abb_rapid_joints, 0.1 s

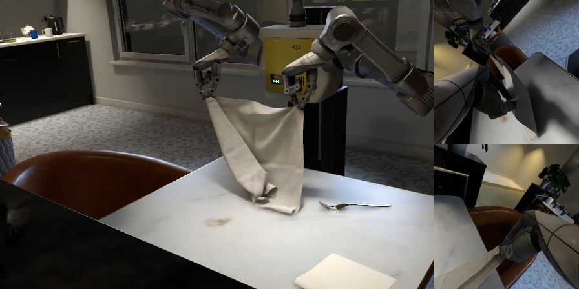R joints 117 32 -92 88 -97 101 -51, 609 -8 278, 16 0 -99, 59 -80 10, 0, tips 17 43 134, 18 56 134, 7 48 68, -11 46 60. L joints 49 62 -8 111 106 -96 -33, 580 295 277, 15 -1 -99, -6 100 -2, 0, tips 17 -42 133, 22 -57 135, 7 -49 68, -11 -47 60. Torso joints 601. Camera 1631 878 588, -72 -61 -33, -62 78 -6
T_ROB_R: MoveAbsJ [116.7,32.4,-91.5,87.8,-97.4,100.9,-51.2], vmax, fine, tool0;
T_ROB_R: g_MoveTo 0.0;
T_ROB_R: Set_thumb [17.3,42.9,133.5];
T_ROB_R: Set_index [18.2,56.2,134.4];
T_ROB_R: Set_middle [7.0,48.5,68.0];
T_ROB_R: Set_ring [-11.0,46.4,60.1];
T_ROB_L: MoveAbsJ [48.9,61.8,-7.8,111.1,105.7,-95.8,-33.2], vmax, fine, tool0;
T_ROB_L: g_MoveTo 0.0;
T_ROB_L: Set_thumb [17.3,-42.5,133.3];
T_ROB_L: Set_index [21.7,-56.8,134.5];
T_ROB_L: Set_middle [7.3,-48.8,67.7];
T_ROB_L: Set_ring [-10.7,-47.1,60.2];
Set_torso [601.0];

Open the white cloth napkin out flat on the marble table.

T_ROB_R: MoveAbsJ [118.7,33.1,-91.4,83.4,-98.8,101.0,-53.8], vmax, fine, tool0;
T_ROB_R: Set_thumb [19.6,63.6,125.0];
T_ROB_R: Set_index [21.1,38.4,125.9];
T_ROB_R: Set_middle [7.0,47.7,68.5];
T_ROB_R: Set_ring [-11.0,45.9,60.3];
T_ROB_L: MoveAbsJ [54.3,61.1,-9.0,106.1,102.3,-95.3,-32.7], vmax, fine, tool0;
T_ROB_L: Set_thumb [19.3,-61.8,125.3];
T_ROB_L: Set_index [21.2,-38.0,125.5];
T_ROB_L: Set_middle [7.3,-48.9,67.6];
T_ROB_L: Set_ring [-10.6,-47.2,60.3];
